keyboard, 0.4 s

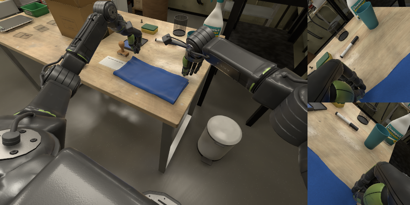R 134 415 503, -9 100 -1, 30 4 95, 0, tips 14 45 124, 21 53 126, 3 52 125, -13 54 122, -28 56 110. L -88 399 645, 0 100 0, -68 0 -73, 0, tips 15 -45 124, 22 -53 126, 4 -52 125, -13 -54 122, -29 -56 109. Camera 1344, 0 78 63, 100 0 0

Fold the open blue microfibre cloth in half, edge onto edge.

R> f21 k1 z42 thumb 0 -22 2 index 0 19 0 middle 1 16 0 ring 0 16 -1 little 1 13 -1 L> a5 f29 s4 q1 z42 thumb -1 22 2 index 1 -18 0 middle 0 -15 -1 ring 0 -16 -1 little 1 -13 -1
